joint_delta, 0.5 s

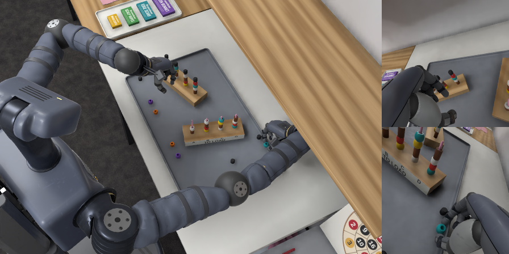R joints 73 19 -53 20 94 -84 -73, 670 -230 21, -18 6 -98, 34 94 0, 8, tips 16 31 124, 15 65 125, 6 44 74, -10 40 66, -22 39 59. L joints 84 39 -72 123 55 -96 91, 505 90 198, 4 -18 -98, -98 -18 -1, 14, tips 15 -26 124, 15 -68 126, 7 -43 74, -10 -40 66, -22 -39 59. Torso joints 630. Camera -8 -575 1301, 35 38 -85, 73 -68 -1

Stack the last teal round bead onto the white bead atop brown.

R494520503553499495534492t499503500i500494499m500500497r500500498l501500498 L500500500501500499501499t500500500i500501500m500500499r500500500l500500500
